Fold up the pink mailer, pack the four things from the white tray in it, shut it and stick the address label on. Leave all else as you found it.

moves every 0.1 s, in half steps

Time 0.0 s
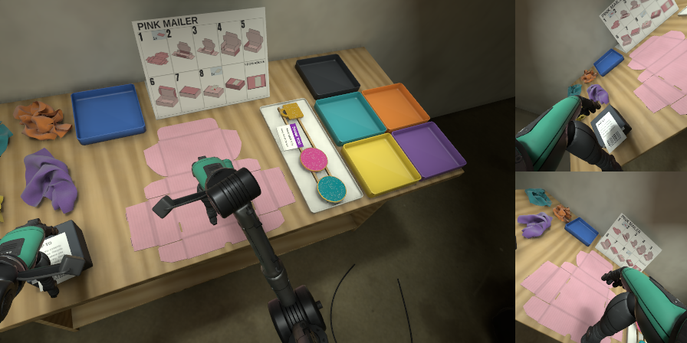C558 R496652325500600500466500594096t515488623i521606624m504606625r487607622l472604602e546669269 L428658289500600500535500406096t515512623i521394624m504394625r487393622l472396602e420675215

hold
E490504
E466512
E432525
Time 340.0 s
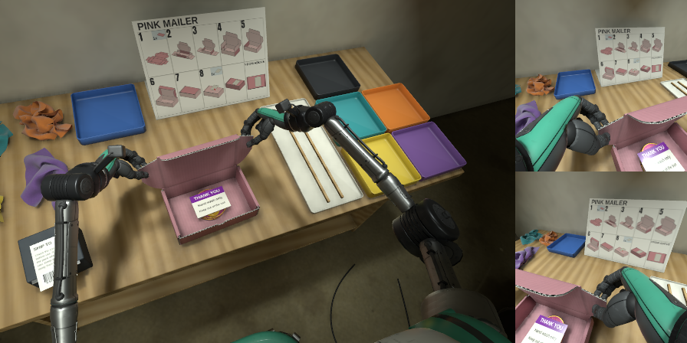C558 R520672379449580469458509591008t515535624i524560625m506557625r490540566l478539559e609641308 L455673350556581519542492409008t515464624i524442625m506441625r490460566l479461560e447663239

Rt500504500i500496500m500495500 Lt500496500i500505500m500504500
Rt500504500i500496500m500495500 Lt500495500i500505500m500504500
Rt500504500i500496500m500500499 Lt500497500i500505500m500504500
Rt500499500i500495500m500501499 Lt500500499i500501499m500504500
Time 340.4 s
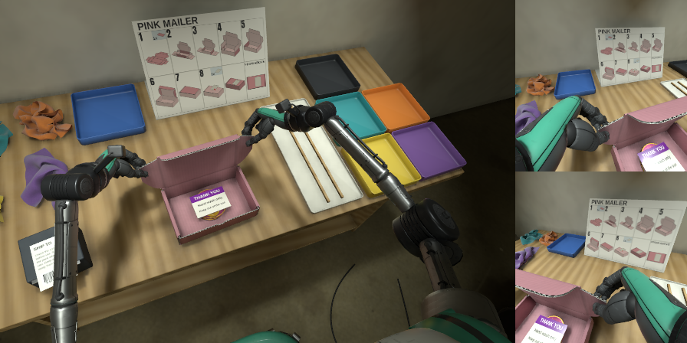C558 R520672379449580469458509591001t515538625i524555625m506554626r490540566l478539559e609641308 L455672349556581519542492409001t515462625i524446626m506445625r490460566l479461560e447663239

Rt500501499i500498500m500498499 Lt501493498i499504498m500502499
Rt501513496i498496498m499492498r500500499 Lt502480493i497509496m500506496r500500498l500500498
Rt502525490i497491495m499487494r500500497l501500497 Lt503470487i496514495m499510494r500500497
Rt504531485i497487493m498485491 Lt504468484i496516493m499513492l501500497
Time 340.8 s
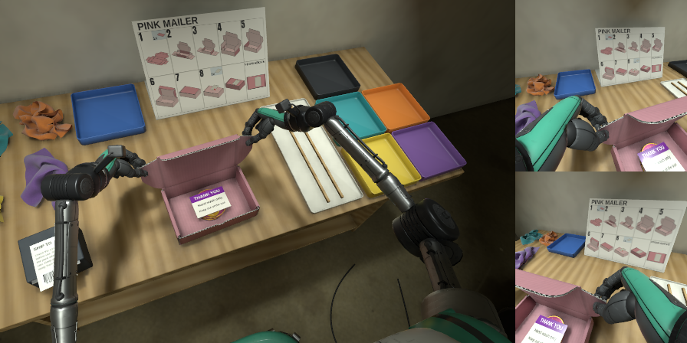C558 R520672379449580469458509591000t515540624i523553625m507553626r490540565l479539558e609641308 L455673350556581519542492409000t515459624i523447626m506446625r490460564l479461558e447663239

Rm498484491r500500497 Lt504470485i496517492r500500497
Rr500500497l501500498 Lr500500497l501499497
Ri497488495l501501498 Li494515493r500500497
Rr500500497l500500498 Lt503469484r500500497l500500498
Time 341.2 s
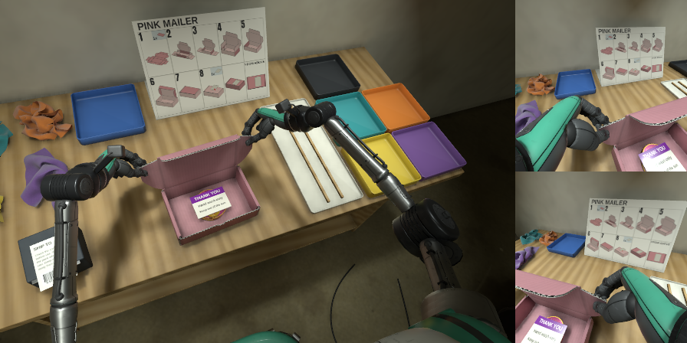C558 R520673379449581469458509590000t516540624i524552624m508552625r490540561l479540555e609641308 L455673349556581519542492410000t516460625i528449625m508447624r491460561l479460555e447663239

Rt503529486i496488495l500500498 Lr500500497l500500498
Rm497484491r500501497l500500498
Lr499499498l500499498
hold
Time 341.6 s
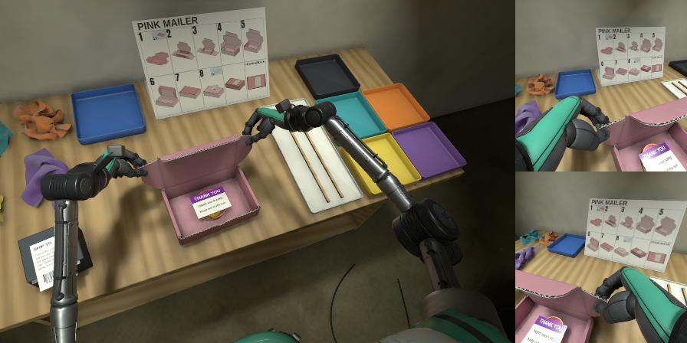C558 R520672379449580469458509590000t515541624i523553625m507553625r490541558l479540553e609641308 L455673350556581519542492410000t516460624i528449625m508447624r490460558l479460552e447663239

R501500498504506501500r499501498l500501499 L503498499504496501500
R502500494510514502500 L504498495507486505500t504469484i491515493m497512493r500499499l500499499
R503500491514520503500 L505498493510478508500
R503500491514524503500m498483490r500502499l500501499e539502487 L505498491514476509500
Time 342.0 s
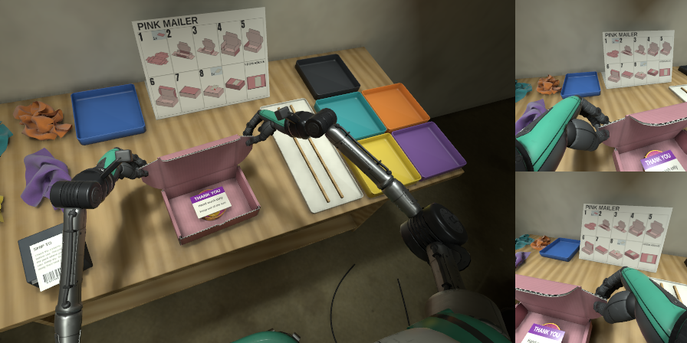C558 R520672379446581480468501595000t515541624i523553625m506553626r490542556l478541552e614642306 L456672349550582528552498414000t516459624i528449625m506446625r490459557l478458551e448666236

R503500491514524503500 L505498491514476509500m499513493r500498499
R502500490512524502500 L505500491510476508500
R502500490508526501500 L507498494509476505500
R500500487506526500500 L507498492505474504500t504470485i491516492
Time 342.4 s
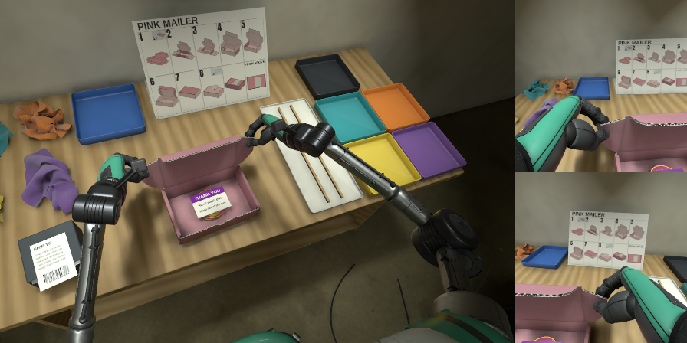C558 R521672378443582497485494599000t515541624i523552625m507553626r490543556l478542551e620643303 L456672348540582542565507425000t516459624i528449625m509445625r490457556l478458551e450671232

R500500487504528500500 L510500491502472505500
R500500487503528499500 L510498491500472504500
R498500489503528499500 L511500493501472503500t505470485m495515491
R498500489503528499500t505528486m497481488 L509500493501472503500
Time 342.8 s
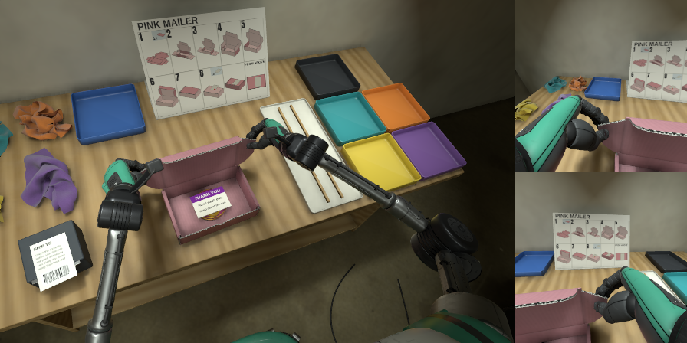C558 R521672376444582510505491599000t514541624i523552625m507554626r490543556l478542551e620646302 L457672347528582549579509439000t516458624i527449625m510445625r490457556l478458551e455674231

R497500486501528498500 L511498493499474502500
R497498486496528499500 L513498494496474499500
R494498487492528499500 L515498495496472494500t507471485i492516492m495517490
R492498486492528499500t506527487i498489495m497479487e473502509 L514498497496472494500
